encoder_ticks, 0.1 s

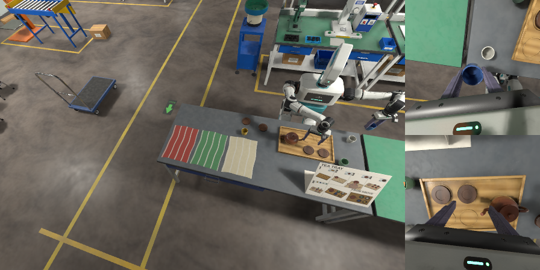R joints 110 5 -91 58 -74 100 -115, 530 -18 937, 1 0 -100, -18 -98 0, 100. L joints 165 78 -131 113 -65 115 -128, 314 402 977, 0 0 -100, 30 -95 0, 56. Torso joints 206. Base. Camera 1430 -566 2284, -48 -21 -85, -28 96 -8
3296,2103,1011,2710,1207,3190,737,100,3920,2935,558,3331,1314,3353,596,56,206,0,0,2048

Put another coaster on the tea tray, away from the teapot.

3312,2182,1017,2808,1222,3203,816,100,3920,2935,558,3331,1314,3353,597,40,206,0,0,2048
